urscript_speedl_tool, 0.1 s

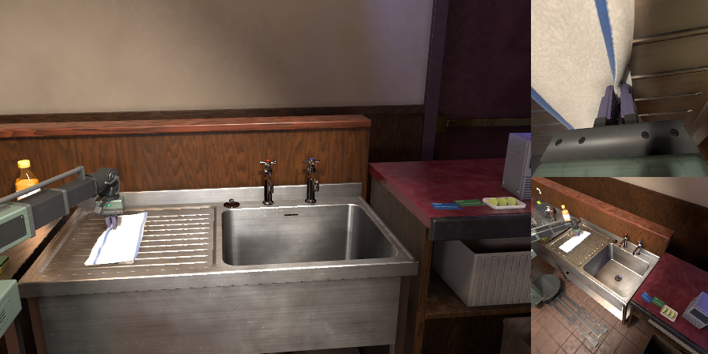R -569 670 1576, 0 100 -1, -99 0 -12, 8. Base. Camera 966, 0 30 95, 100 1 0

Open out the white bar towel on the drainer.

speedl(in_tool([0.000, -0.011, 0.000, 0.00, 0.00, 0.00]), a=5)
rq_move(239)
set_base([0.000, 0.000, 0.00])
